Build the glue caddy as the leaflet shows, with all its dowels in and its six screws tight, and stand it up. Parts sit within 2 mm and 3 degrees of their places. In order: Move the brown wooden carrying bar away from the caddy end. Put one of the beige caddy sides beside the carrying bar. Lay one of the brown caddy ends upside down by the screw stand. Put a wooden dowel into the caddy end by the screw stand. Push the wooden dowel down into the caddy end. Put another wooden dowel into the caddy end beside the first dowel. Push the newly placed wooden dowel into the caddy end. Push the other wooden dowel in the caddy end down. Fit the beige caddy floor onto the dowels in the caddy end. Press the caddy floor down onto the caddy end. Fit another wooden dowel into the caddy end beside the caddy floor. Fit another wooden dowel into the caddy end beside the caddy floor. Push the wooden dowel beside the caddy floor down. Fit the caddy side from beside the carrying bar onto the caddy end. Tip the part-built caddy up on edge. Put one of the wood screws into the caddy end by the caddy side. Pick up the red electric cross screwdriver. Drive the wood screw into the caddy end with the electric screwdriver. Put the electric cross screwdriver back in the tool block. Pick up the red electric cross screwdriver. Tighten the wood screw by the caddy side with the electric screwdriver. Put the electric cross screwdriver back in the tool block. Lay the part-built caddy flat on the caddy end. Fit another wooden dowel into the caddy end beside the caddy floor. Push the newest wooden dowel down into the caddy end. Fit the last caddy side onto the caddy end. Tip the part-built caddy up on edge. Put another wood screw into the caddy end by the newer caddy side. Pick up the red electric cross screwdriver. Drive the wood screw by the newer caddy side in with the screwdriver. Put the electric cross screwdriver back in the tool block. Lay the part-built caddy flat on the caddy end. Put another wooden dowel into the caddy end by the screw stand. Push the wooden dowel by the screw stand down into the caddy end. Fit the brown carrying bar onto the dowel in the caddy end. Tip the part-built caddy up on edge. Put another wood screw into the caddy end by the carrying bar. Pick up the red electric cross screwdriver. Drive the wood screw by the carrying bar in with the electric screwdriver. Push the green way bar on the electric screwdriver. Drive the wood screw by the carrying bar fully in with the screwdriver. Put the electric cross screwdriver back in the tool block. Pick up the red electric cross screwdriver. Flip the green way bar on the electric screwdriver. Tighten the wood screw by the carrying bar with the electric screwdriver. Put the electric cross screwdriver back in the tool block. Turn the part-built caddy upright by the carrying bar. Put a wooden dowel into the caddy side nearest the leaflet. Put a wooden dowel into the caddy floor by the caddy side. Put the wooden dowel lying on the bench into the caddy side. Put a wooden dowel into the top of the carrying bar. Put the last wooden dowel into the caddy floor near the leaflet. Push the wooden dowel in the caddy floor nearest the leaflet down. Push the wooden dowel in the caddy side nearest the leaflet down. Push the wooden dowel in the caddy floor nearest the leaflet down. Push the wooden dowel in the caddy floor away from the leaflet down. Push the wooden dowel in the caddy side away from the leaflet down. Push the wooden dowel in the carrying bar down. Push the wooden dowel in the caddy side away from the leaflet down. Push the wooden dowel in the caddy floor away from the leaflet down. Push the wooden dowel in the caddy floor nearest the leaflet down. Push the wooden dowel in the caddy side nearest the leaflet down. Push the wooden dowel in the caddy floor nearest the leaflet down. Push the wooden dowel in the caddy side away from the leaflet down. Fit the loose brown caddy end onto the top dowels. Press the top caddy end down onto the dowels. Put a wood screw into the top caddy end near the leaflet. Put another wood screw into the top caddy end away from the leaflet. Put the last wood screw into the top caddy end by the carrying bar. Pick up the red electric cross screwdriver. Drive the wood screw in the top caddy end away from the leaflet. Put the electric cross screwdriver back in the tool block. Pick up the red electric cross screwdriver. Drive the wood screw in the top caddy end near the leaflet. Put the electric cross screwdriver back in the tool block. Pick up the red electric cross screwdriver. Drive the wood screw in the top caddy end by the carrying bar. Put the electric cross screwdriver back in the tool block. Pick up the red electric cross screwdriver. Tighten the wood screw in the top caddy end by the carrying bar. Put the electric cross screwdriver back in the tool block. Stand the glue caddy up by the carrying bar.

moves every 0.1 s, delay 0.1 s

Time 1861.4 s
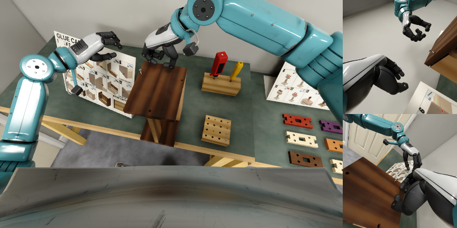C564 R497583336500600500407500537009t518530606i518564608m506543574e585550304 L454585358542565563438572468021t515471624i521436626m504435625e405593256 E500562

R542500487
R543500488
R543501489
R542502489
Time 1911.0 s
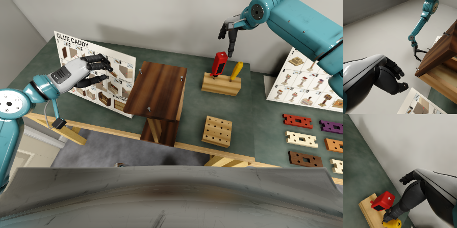C564 R558601383500600500485501599096t515491624i521602625m504603625e600553297 L452584331542565563438572468021t515471624i521436626m504435625e398592229 E500562

R499518500t500503500i500499500m500499500
R500517499t500503501i500498501m500499500
R500517499t500512502i500491502m500495500
R500517500t500503500i500501499m500496500 L500500500
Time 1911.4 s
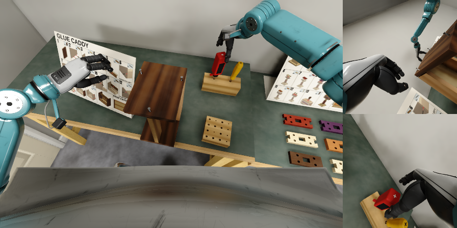C564 R558608383500600500485500599088t515496625i521598627m504601625e598557296 L452584331542565563438572468021t515471624i521436626m504435625e398592229 E500562

R500516500t500499499i500502499m500495500
R500513500t500496498i500502498m500496500
R500510500t500500499i500498499m500496500
R500507500i500497499
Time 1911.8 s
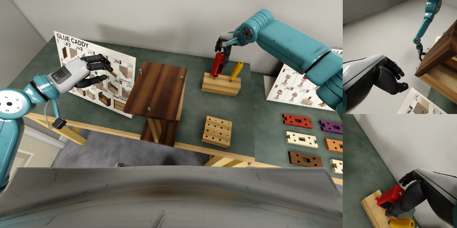C564 R558614382500600499485501599083t515499625i521598626m504596625e597559296 L452584331542565563438572468021t515471624i521436626m504435625e398592229 E500562

R500504500t500503500i500499500
Rt500511501i500493501m500495500
Rt500499500i500498500m500499500
Rm500501500
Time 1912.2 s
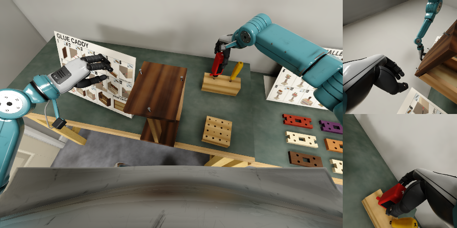C564 R558616382500600500485500599071t515506625i521592626m504591625e597560296 L452584331542565563438572468021t515471624i521436626m504435625e398592230 E500562

hold
R501501500t500499500m499500500
R501503500500498500500t500501500m500499500
R501505500500497500500t500503500i500497500m500497500
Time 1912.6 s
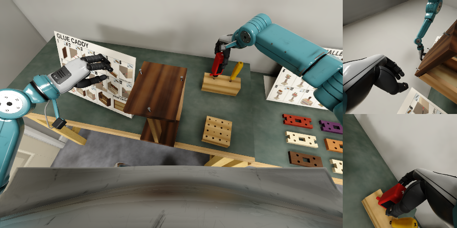C563 R558616383500600500485500599077t515501625i521593625m504593625e597560296 L452584331542565563438572468021t515471624i521436626m504435625e398592230 E500562

R501507499500496500500t500502500m500499500
R502509499500495500500t500499500m500499500
R503510500500495500500t500503500i500497500m500496500
R501509500500495500500i500495500m500495500
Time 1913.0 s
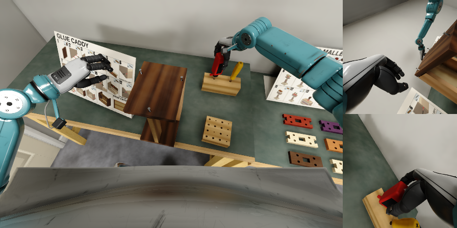C564 R559620382500600500479500598073t515502625i521590625m504591625e597561295 L452584331542565563438572468021t515471624i521436626m504435625e398592230 E500562

R500509500m500495500
R500509500500498500500t500503500i500495500m500495500
R500510500t500503500m500496500
R500509500t500503500i500496500m500496500
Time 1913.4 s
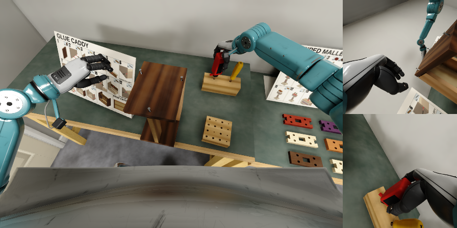C564 R559624382500600500474501597063t515506625i521584625m504584625e596563295 L452584331542565563438572468021t515471624i521436626m504435625e398592230 E500562

R500507500t500503500
R500505500t500503500m500498500
R500504500t500503500
R501503500t500504500
